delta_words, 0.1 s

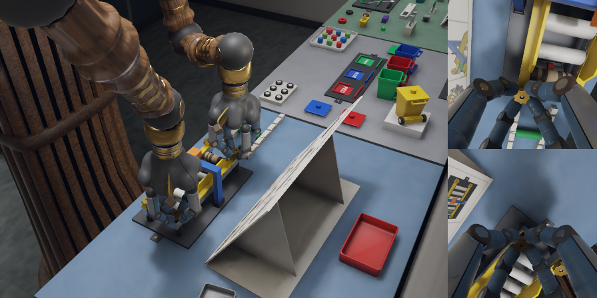R -126 747 690, 0 100 0, -78 0 63, 19, tips 0 -20 178, 19 -1 178, 1 18 178, -19 0 178. L 10 746 905, 0 100 0, -92 0 -40, 18, tips 0 18 178, 19 -3 179, -4 -20 178, -19 3 178. Base. Camera 827, -2 63 77, 100 3 0

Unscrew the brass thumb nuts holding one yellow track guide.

R right 1 near 1 ccw 24 close 15t500513493i485496492m496487493r515498492 L down 1 ccw 23 close 15t500490494i482495490m509519490r517504491 B500500500
